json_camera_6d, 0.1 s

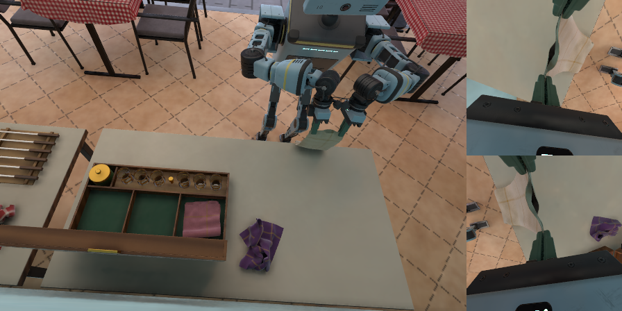R 328 -102 994, 0 73 69, -3 69 -73, 2. L 440 -93 998, -14 71 69, 4 -69 72, 2. Base. Camera 1022, 6 -50 -86
{"right": {"position": [0.328, -0.102, 0.994], "rotation": [1.000, 0.025, -0.020, -0.031, 0.687, -0.726], "gripper": 0.002}, "left": {"position": [0.440, -0.093, 0.998], "rotation": [-0.989, -0.128, -0.073, 0.036, -0.691, 0.722], "gripper": 0.002}, "base": [0.000, 0.000, 0.000]}

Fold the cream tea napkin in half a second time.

{"right": {"position": [0.325, -0.082, 1.000], "rotation": [0.999, 0.024, -0.020, -0.032, 0.693, -0.720], "gripper": 0.000}, "left": {"position": [0.439, -0.074, 1.002], "rotation": [-0.989, -0.128, -0.073, 0.036, -0.690, 0.723], "gripper": 0.006}, "base": [0.000, 0.000, 0.000]}
